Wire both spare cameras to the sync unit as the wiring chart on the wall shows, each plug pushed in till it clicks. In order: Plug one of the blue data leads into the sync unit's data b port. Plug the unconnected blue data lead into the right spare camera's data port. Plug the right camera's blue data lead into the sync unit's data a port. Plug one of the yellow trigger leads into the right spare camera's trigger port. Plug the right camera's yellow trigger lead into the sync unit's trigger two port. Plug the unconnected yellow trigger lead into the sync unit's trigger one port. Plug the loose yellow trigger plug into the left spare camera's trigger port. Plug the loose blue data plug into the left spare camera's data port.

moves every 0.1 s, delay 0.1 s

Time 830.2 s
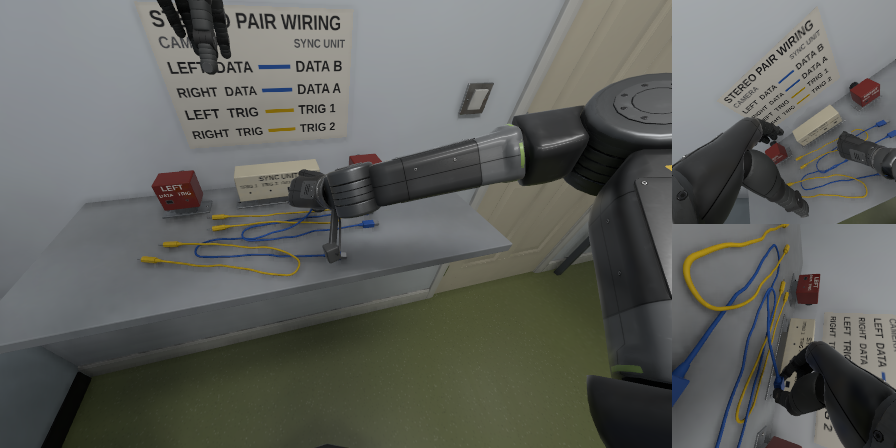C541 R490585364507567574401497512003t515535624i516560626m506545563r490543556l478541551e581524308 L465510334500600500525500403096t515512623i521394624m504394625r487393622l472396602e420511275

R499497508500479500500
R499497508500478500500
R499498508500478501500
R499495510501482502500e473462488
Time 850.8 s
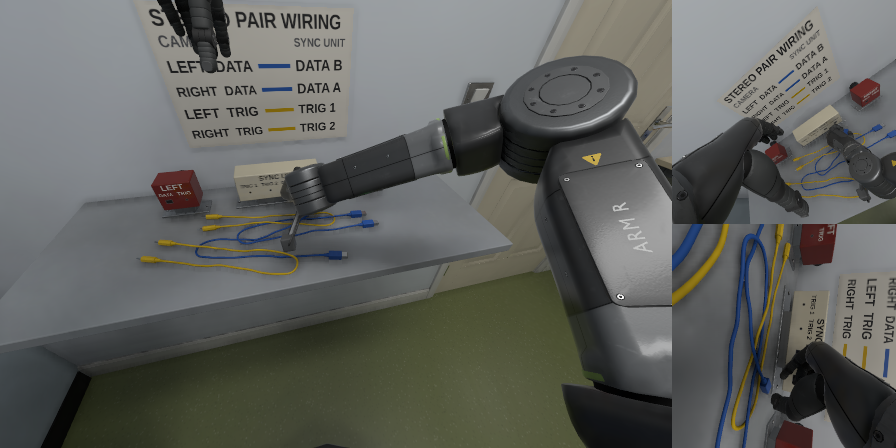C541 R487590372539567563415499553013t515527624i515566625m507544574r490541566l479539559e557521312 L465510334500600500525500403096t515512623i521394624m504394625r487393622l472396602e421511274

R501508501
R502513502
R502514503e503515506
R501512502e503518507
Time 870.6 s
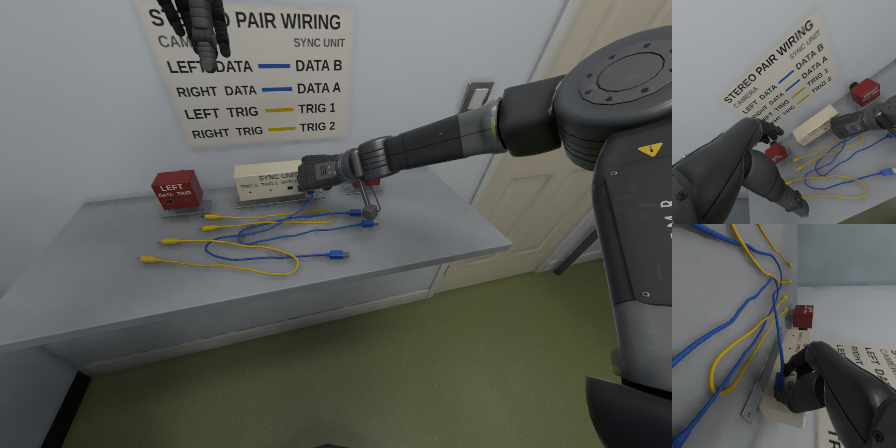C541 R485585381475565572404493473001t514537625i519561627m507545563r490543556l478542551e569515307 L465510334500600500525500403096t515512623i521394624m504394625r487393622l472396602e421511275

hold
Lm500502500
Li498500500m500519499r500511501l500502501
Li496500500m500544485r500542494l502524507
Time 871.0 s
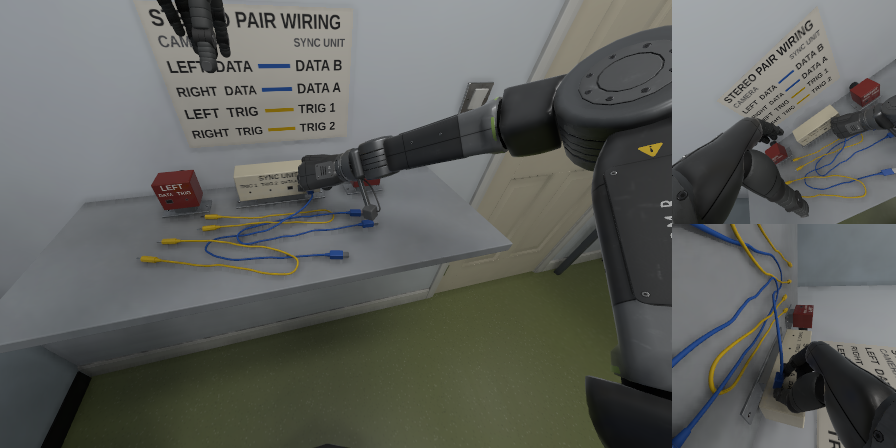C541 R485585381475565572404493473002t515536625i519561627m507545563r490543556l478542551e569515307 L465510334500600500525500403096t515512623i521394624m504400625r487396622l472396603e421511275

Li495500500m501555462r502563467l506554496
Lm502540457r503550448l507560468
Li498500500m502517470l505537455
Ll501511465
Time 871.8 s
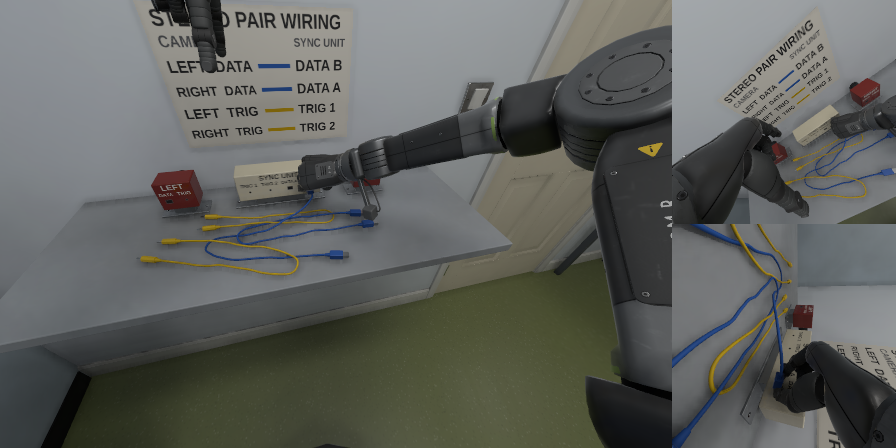C541 R485585381475565572404493473002t515536625i519561627m507545563r490543556l478542551e569515307 L465510334500600500525501403071t515512623i515396624m506457575r490460568l478461561e420511274

R502500489500511499500t506518493i500480492 L491509497502508504500t500488501i500514501e481503494
R502499483500515499500t504513496i499485495 L486513496504512506500t500487500i500514500e472505490
R503500479499519499500t502511497i499487496 L482518494505515507500t500488500i500513500e465508487
R504500478499519498500i501488496 L481522494505516508500t500487500i500513500e464513487
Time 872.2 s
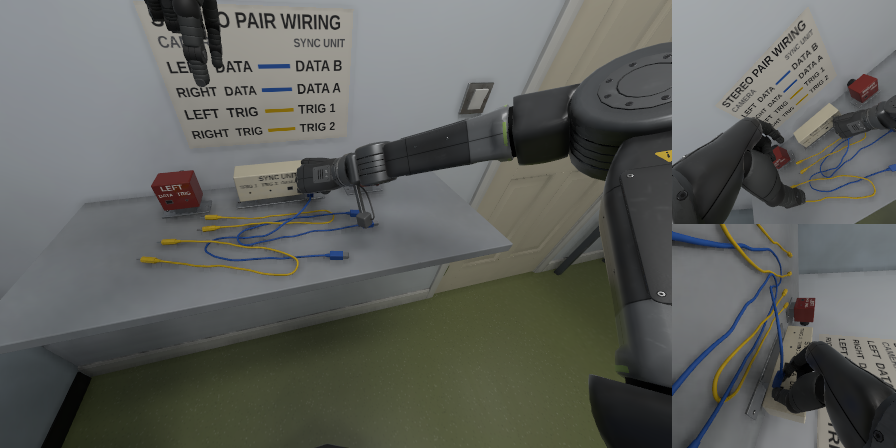C541 R487585377488566574401494489003t518535625i515561626m507545563r490543556l478542551e577521308 L461515334493600505513506401046t515496624i516413625m506457574r490460566l479461560e410513271

R504501476499520498500t499512496 L480523493505517508500t500487500i500512500
R505504474500520498500t499515496i502486496 L480523492505517508500t500489500i500512500
R507506472500520499500t499514496i502487496e494502503 L479521492505517508500t500491500i500511500
R508507470499520499500t500515495i502485495e489498503 L479522492505517509500t500491500i500504500
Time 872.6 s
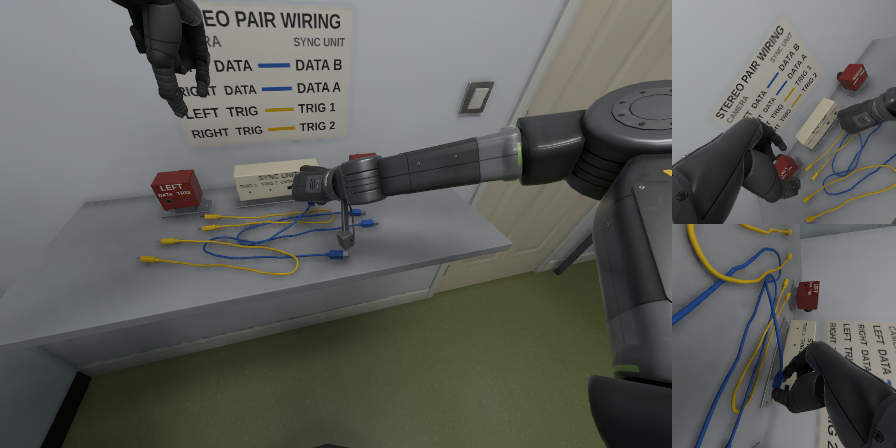C541 R490587366512567573402496519003t516535625i515561627m507545563r490543556l478542551e579525309 L451525331483597516486513402022t515480624i516430625m506457574r490460566l479461560e397520266

R508506470499520498500t501517494i503482494 L479522492505517509500t500491500i500504500
R508506471499520498500t502519493i503481493 L480522492505518509500t500497499i500506499r500500499
R508507473499519498500t502520493i504479492 L480522494505517508500t501487496i502518495m500500497r500500497l500500498e474528485
R509508474499519498500t502522492i504477491 L480522495505517508500t500499500i500501500m500499500r499500500l501500500e476529485
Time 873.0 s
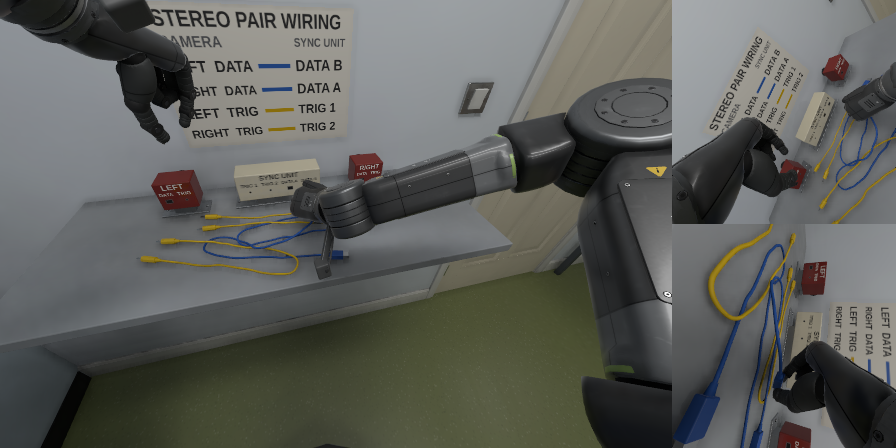C541 R494590356529567568409497542002t515535625i515561626m507545563r490543556l478542551e573524311 L444533330477594526464517408011t515473624i516436625m506457574r490460566l479461560e386530260

R508509479499515498500 L480523495505517508500t501490498i501506498m500500499r500500499l500500499
R504508486500510499500 L480522494505517509500t499504502i498491503m500500502r500500502l500500501
R502510493500505499500t502519493i504480493 L481523493505517509500r500500501
R501509497t501513496i502486496 L482522494505518509500
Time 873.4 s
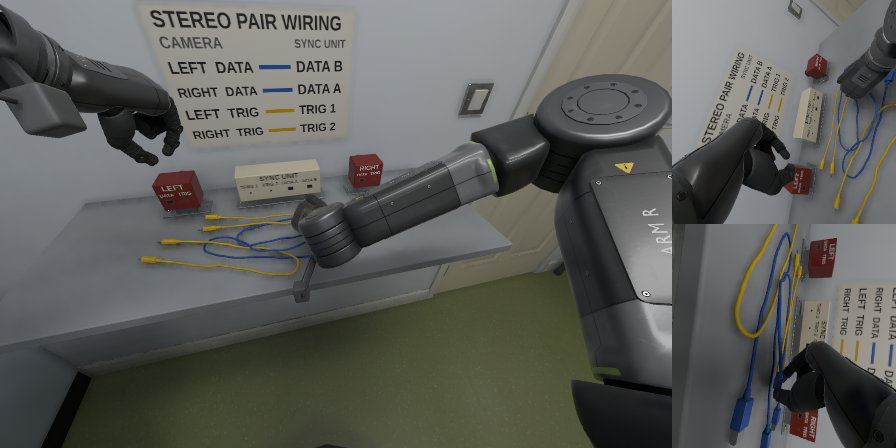C541 R497594349542567561418499557002t514535625i516560626m507545563r490543556l478542551e567525313 L435543328474588540440517422008t515469624i515437625m506457574r490460566l478461559e377541253

R501509499t501511496i502487496 L481523494505518509500i500498500
R501507500t501511497 L480523495505517508500
R501504500 L480523495505517508500
Rt502515496i502486496 L481522494505517509500
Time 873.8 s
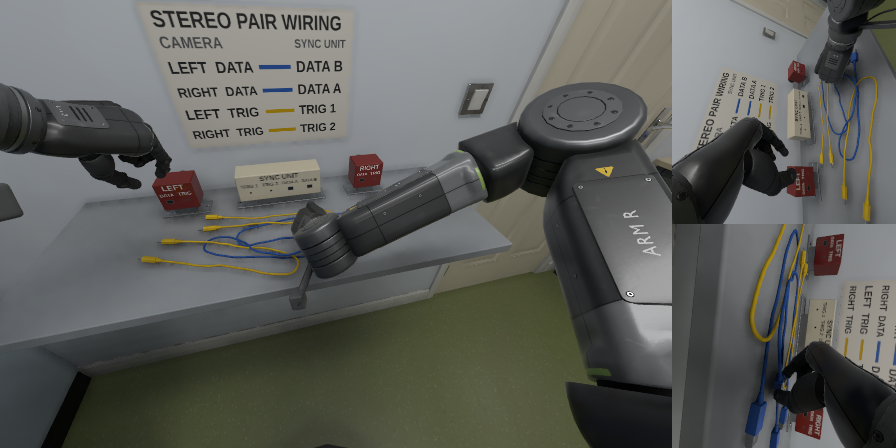C541 R497596349542567561418499558003t513534625i516560626m507545563r490543556l478542551e565527314 L428551327474583550423514437010t515471624i515435625m506456574r490460566l478461560e370550242

R501503500t503518495i502485495 L481522495505517509500
Rt504519494i503483494 L481523495505517509500
Rt504521493i503481493 L482523495505517508500
Rt505523492i504480492 L482521494504516508500
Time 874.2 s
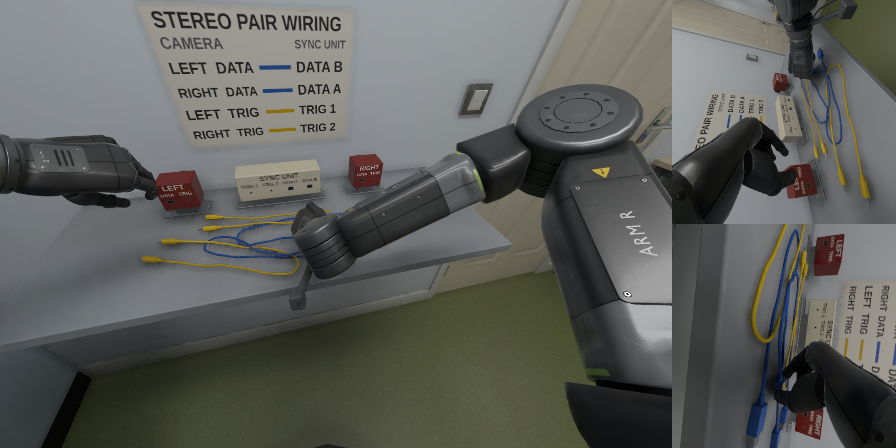C541 R496596349543567561418499558003t512534625i515560626m507545563r490543556l478542551e565527314 L420560326478576562410508458011t515471624i515435625m506456574r490460566l478461560e366556231

Ri504479492 L484517495504514507500
L489511497503510505500
L494506499502506503500
L499502500
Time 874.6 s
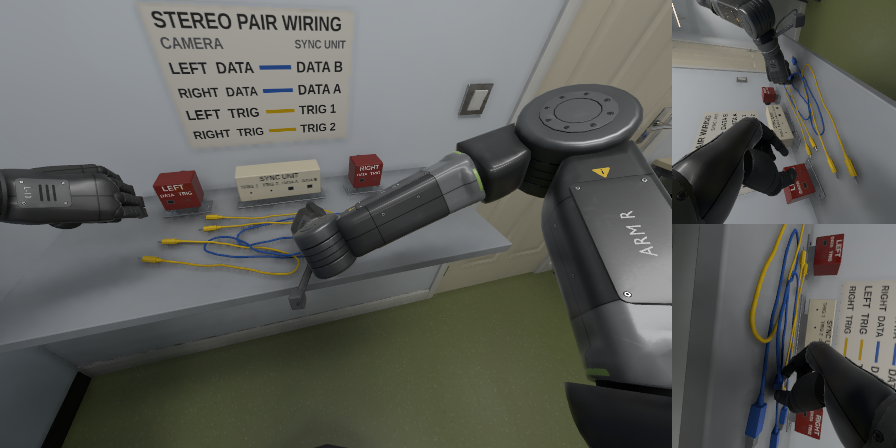C541 R496596349543566561419499558002t512535625i518559626m507545563r490543556l478542551e565527314 L414567325483571569403502474011t515471624i515435625m506456574r490460566l478461560e365559225

hold
hold
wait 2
Rt507523492
L502498500
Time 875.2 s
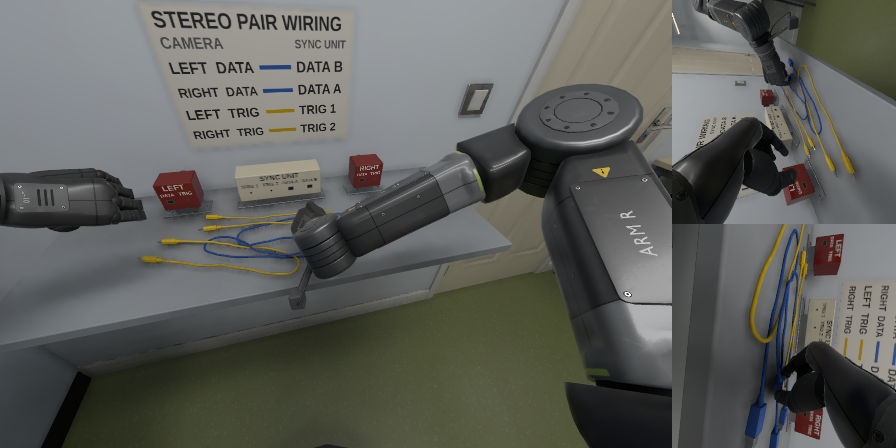C541 R496596349543566561419499558002t512535625i518559626m507545563r490543556l478542551e565527314 L414567325483570569403502475011t515471624i515435625m506456574r490460566l478461560e365559225

hold
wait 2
Rt505517495i501485495
Rt502505499i500496499
Rt500499500i500501500
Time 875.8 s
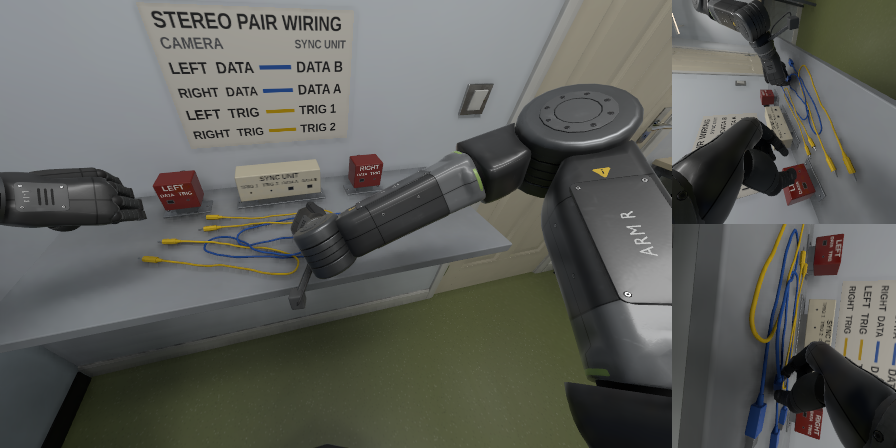C541 R496596349543567561418499558003t512534625i517560626m507545563r490543556l478542551e565527314 L414567325483570569403502475011t515471624i515435625m506456574r490460566l478461560e365559225

Rt500499500i500501500
Rt500499500i500502500
Rt500499499i500503500
Rt501495499i500507500m500500502r500499502l500499501
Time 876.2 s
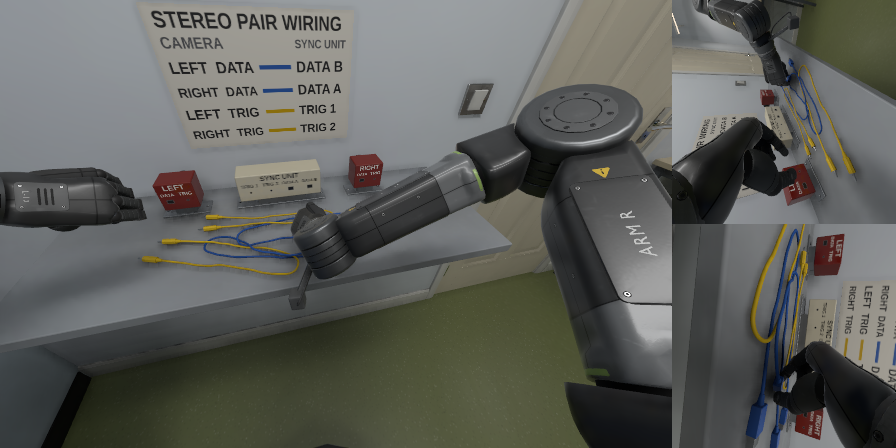C541 R496596349543567561418499558007t512531625i517560626m507545563r490543556l478542551e565527314 L414567325483570569403502475011t515471624i515435625m506456574r490460566l478461560e365559225

Rt502490498i499513499m500498504r500499504l501498503
Rt503491499i499515499m500499504l501498506
Rt502496500i499514500m499499507r500499506l500500504
Ri499509500m499500506l500499502
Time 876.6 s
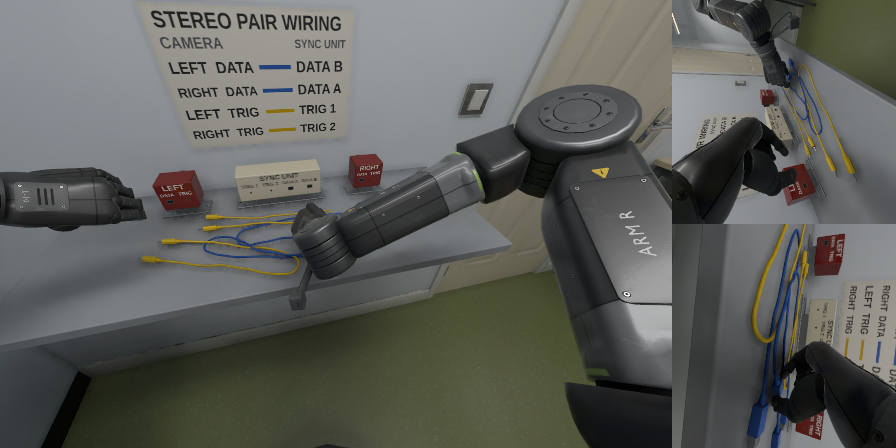C541 R497597349543567561418499558020t514522624i516572624m507544567r490541560l479540555e565527314 L414567325483570569403502475011t515471624i515435625m506456574r490460566l478461560e365559225

Rt501501500i499502500m499500506r500499505l500499504
R502500499i500498501
R502496500m500500502
R502492500i500496500
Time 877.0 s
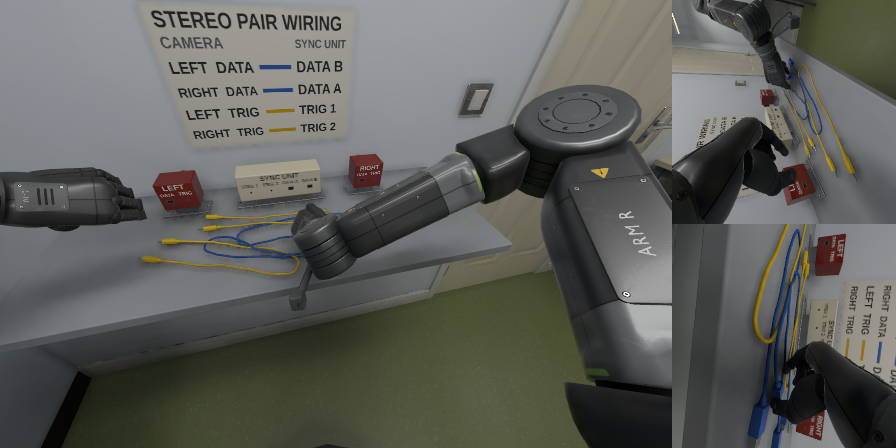C541 R497597349543567561418500558022t515523624i515576626m506543574r490540566l478539560e566527314 L414567325483571569403502475011t515471624i515435625m506456574r490460566l478461560e365559225

R500488500500502500500i500494500
R498486498500505500500t501507499i501492499m500500499l501500499
R494488497500511500500t501516496i502484496m500500497r500500497l501500497e479491499
R492491496500515500500t500502500i500497500m500501500r499500500l501500500
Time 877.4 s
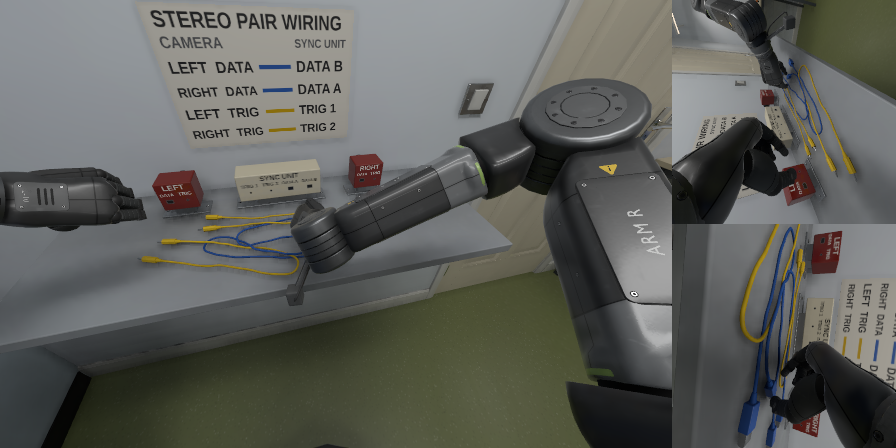C541 R496593348545567559421500561014t516527624i516568625m506543573r490540566l479539559e562524313 L414567325483570569403501475011t515471624i515435625m506456574r490460566l478461560e365559225

R491493495500517500500t499494501i499505501m500500502r500500501l500500501
R492494494500515500500
R496496495t500495501m500500501
R500498498500503500500
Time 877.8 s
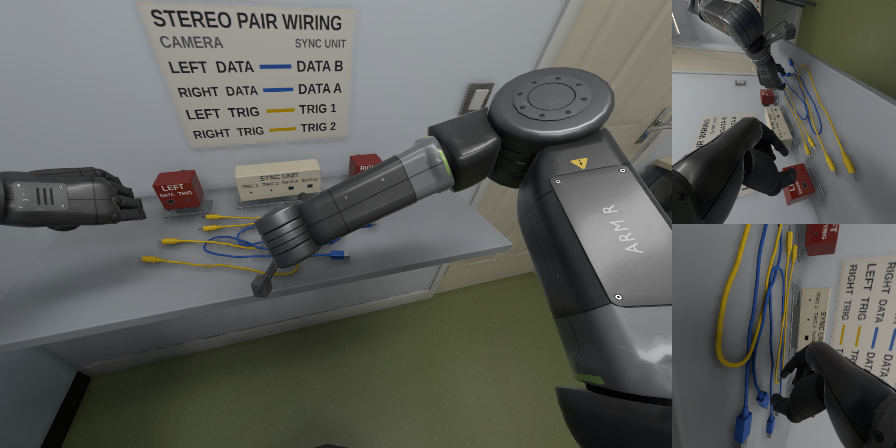C541 R493590346557567548435500576017t515525624i515570625m506543575r490540566l479539560e553523313 L414567325483571569403502475011t515471624i515435625m506456574r490460566l478461560e366559225

R502499499
hold
hold
L501499499
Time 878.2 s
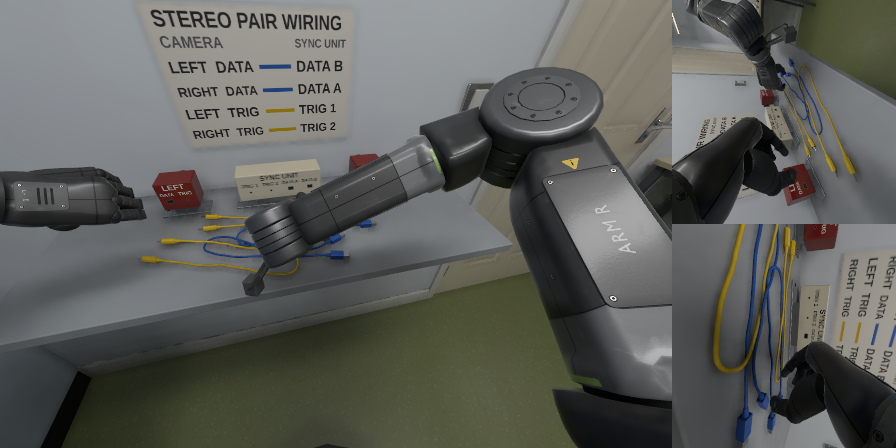C541 R493590346557567547436500577018t515524624i515570625m506543574r490540566l479539560e552523313 L414567325483570569403502475011t515471624i515435625m506456574r490460566l478461560e366559225

R501499500
R502499501
R503499501
hold
hold
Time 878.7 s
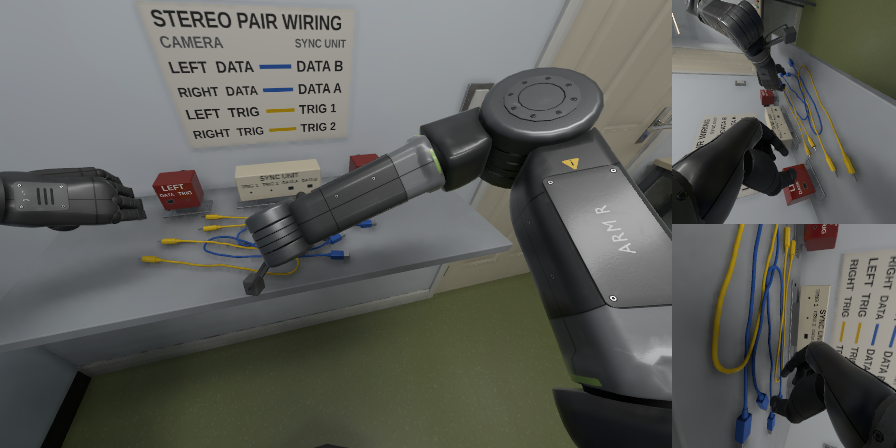C541 R493590346557567547436500577018t515524624i515570625m506543574r490540566l479539560e553524313 L414567325483570569403502475011t515471624i515435625m506456574r490460566l478461560e365559225

hold
R506502499500501500500t500503500i500498500
R511505498t500504499i500497499
R517508497500502500500t501515497i501487497m500500497r500500498l500500498
R518509497501503501500t500499500i500499500m500500499r499500500l501500500
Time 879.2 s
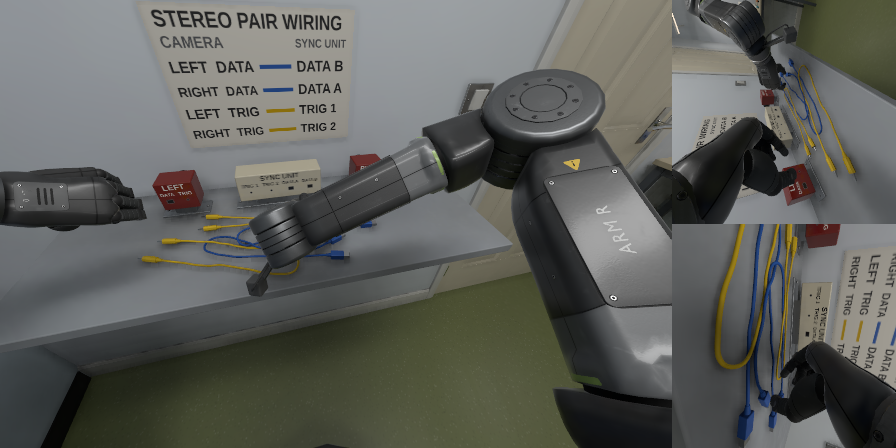C541 R497592346558567547437500578010t515529623i516565624m506543574r490540566l479539559e555524314 L414567325483571569403502475011t515471624i515435625m506456574r490460566l478461560e366559225

R514509498t501508499i501493499m500500499r500500499l500500499
R508509500500501500500t499494502i499504502m500500502r500500501l500500501e502502501
R504508501t500504499i500496499m500500501r500500499l500501500
R502507500t499495501i499504501m500500501r500500501l500500501
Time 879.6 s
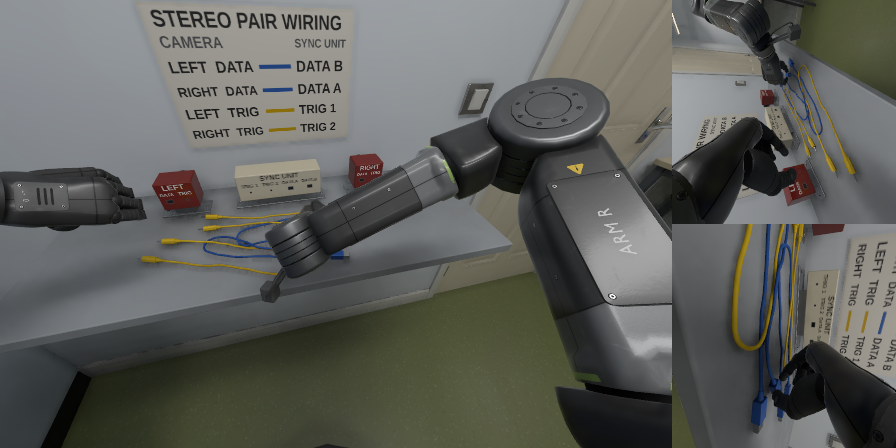C541 R500596346559567546439500579008t515531624i516563625m506543574r490540565l478539559e556526314 L414567325483570569403502475011t515471624i515435625m506456574r490460566l478461560e365559225

hold
R501502499
Rt501497501i500504501
Ri500504501
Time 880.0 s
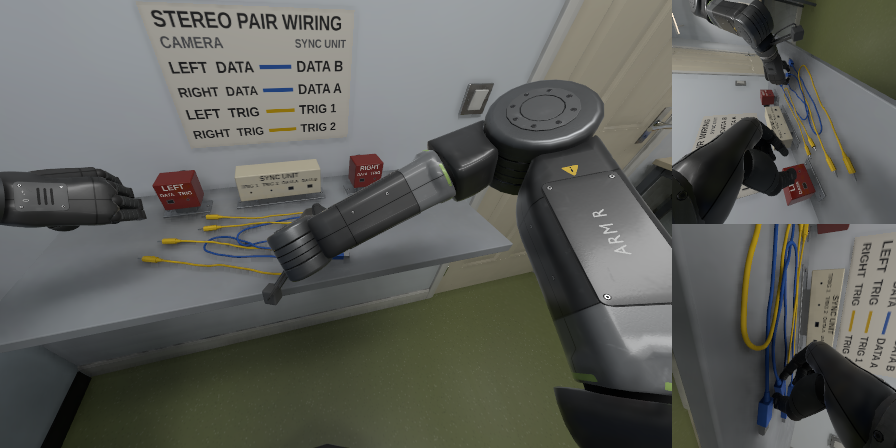C541 R500597346559567546439499579011t514527625i515564625m506543574r490540566l478539560e556526315 L414567325483570569403502475011t515471624i515435625m506456574r490460566l478461560e365559225

Rt501498500
Rt501506500i500498501
R502502500t501506500i500497501
Ri500496500
R502503500t501505500i501494500
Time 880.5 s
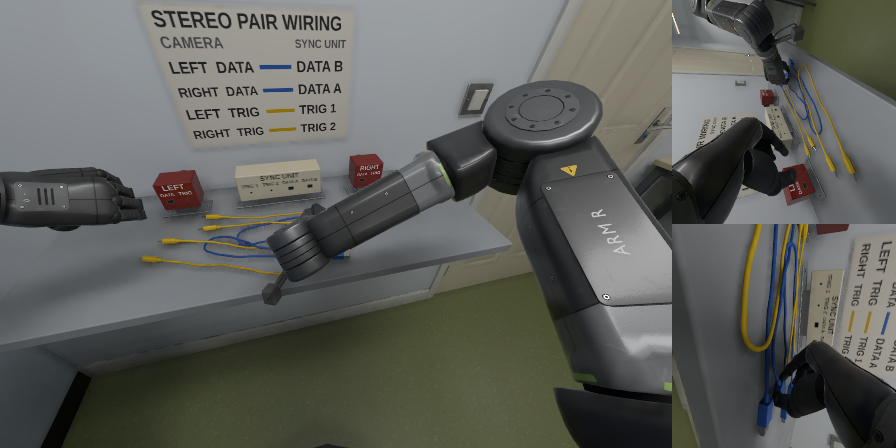C541 R500597346558567546439499579006t514532625i515563626m506543574r490540566l478539560e556526315 L414567325483570569403502475011t515471624i515435625m506456574r490460566l478461560e366559225

Rt501505500i501493500
Rt501501500i501497500
R503502500t501508497i501492497m500500499r500500499l501500499
R504500500t502515495i503485494m500500497r500500497l501500497
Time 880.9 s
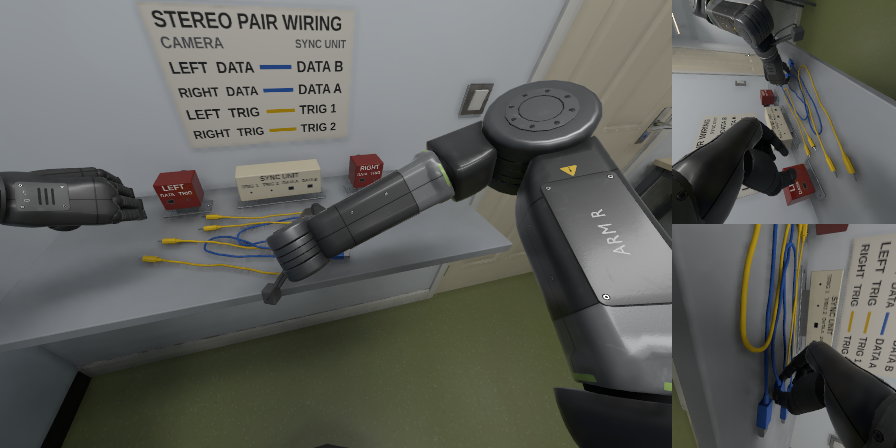C541 R500597346558567546439499579004t515533625i515561626m506543574r490540566l478539560e556526315 L414567325483570569403502475011t515471624i515435625m506456574r490460566l478461560e366559225

R503496499t502519493i503480492
R501490497m500500497r500500497l501500497
R499484497t502516495i503483494m500500497r500500497l501501497
R497481496t501510497i502489496m500500497
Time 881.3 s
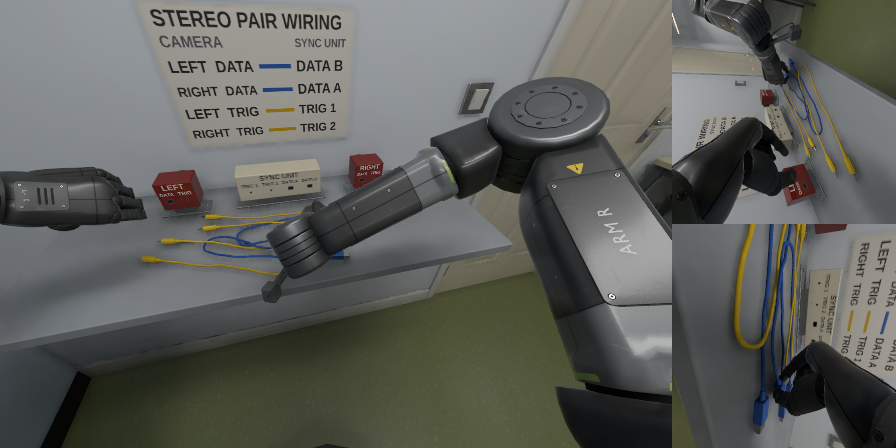C541 R500593345559567546439500579002t515535624i516560626m506544570r490540561l479540555e557525314 L414567324483570569403501475011t515471624i515435625m506456574r490460566l478461560e365559225

R497483497t501508498i502491497m500500497r500500497l500500498
Rm500500497l500500498
Rm500500497r500501497l500500498
Rm500500497l500501498
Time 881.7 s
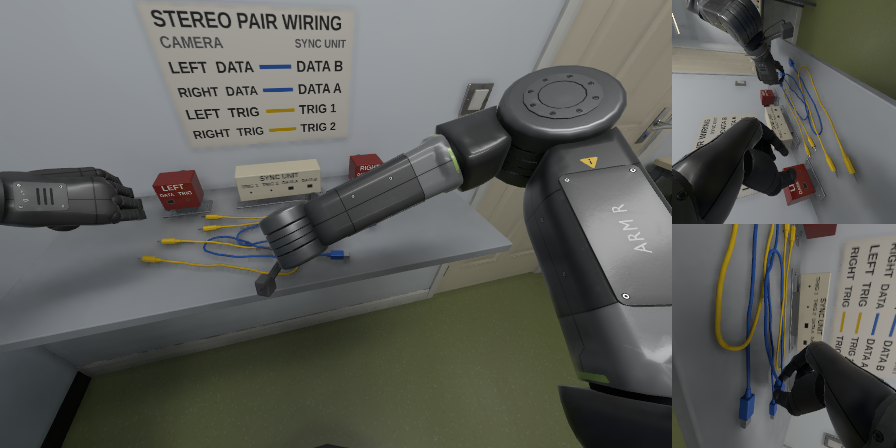C541 R499590345559567545439500579003t515534625i516560626m507544565r490541558l479540552e557523313 L414567325483571569403502475011t515471624i515435625m506456574r490460566l478461560e365559225

hold
Rm500501498r499501499l500501499
R500498501500497500500
R499497503501493500500
R499496507501487501500t502510497r500501499l500501499e516496497
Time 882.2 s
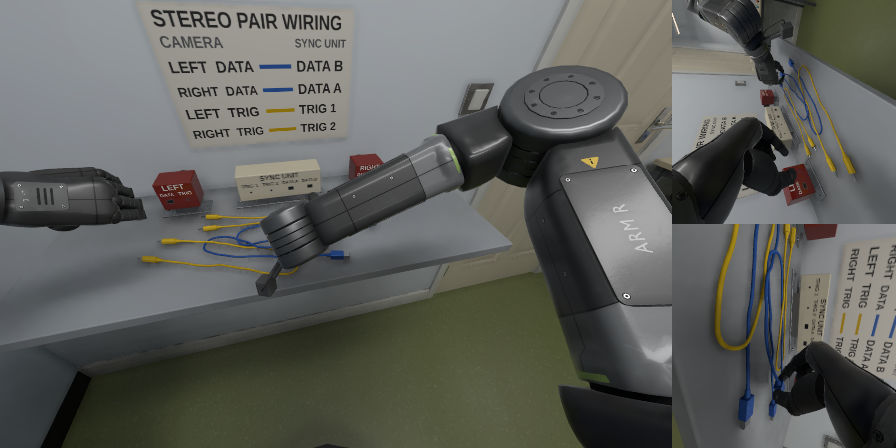C541 R498589346556567549434499575004t515534625i516560626m507545563r490541557l478541551e558523313 L414567325483570569403502475011t515471624i515435625m506456574r490460566l478461560e366559225

R499496510500483501500 Le500497500
R498495513500480501500
R497496513500479501500i501490497r500501500
R497495513501478501500t501512496i501488496m500500499
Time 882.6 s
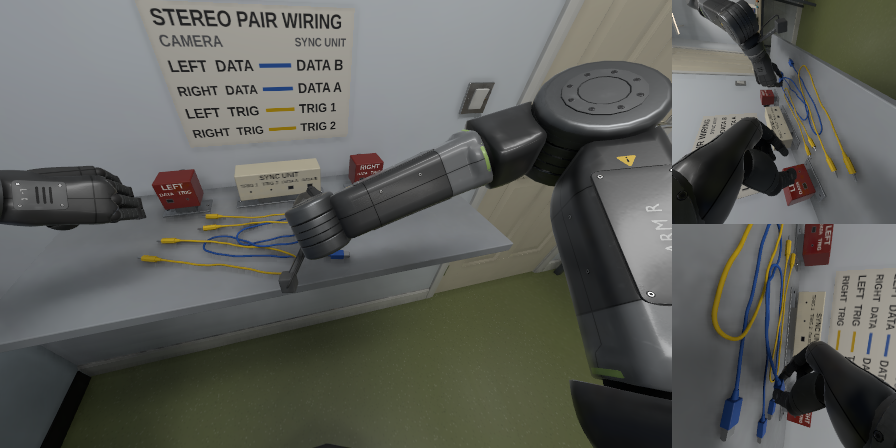C541 R496588352540567562417499555003t515534624i516560626m507545563r490542556l478542551e568522311 L414566324483571569403501475011t515471624i515435625m506456574r490460566l478461560e365558225

R498495513501479501500t502514495i502486495
R498495514501479501500t502516495i502484495
R497495514500479501500t502517494i503483494e527502493
R496495514500479501500t502519494i503481493
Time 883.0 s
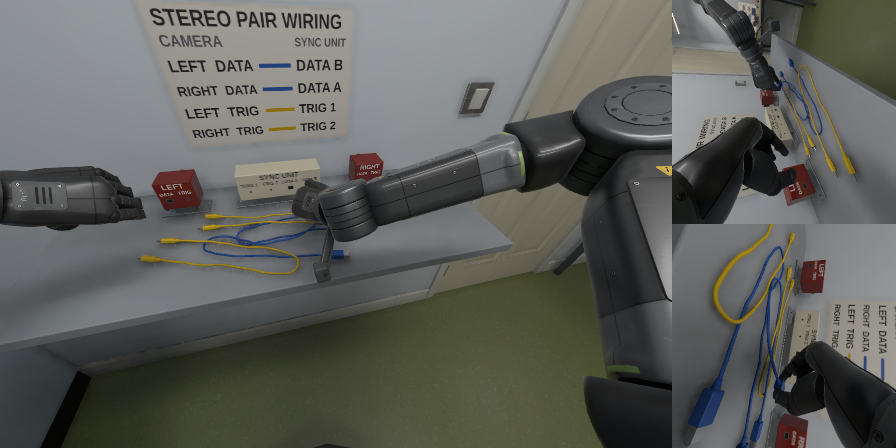C541 R494586358520567572404498529003t515535624i516560626m507545562r490543556l478542551e579524309 L414566324483571569403502475011t515471624i515435625m506456574r490460566l478461560e365558224

R496493514500479501500t502519493
R496495514500479501500
R497495514500478501500
R497496514500478501500e504488493
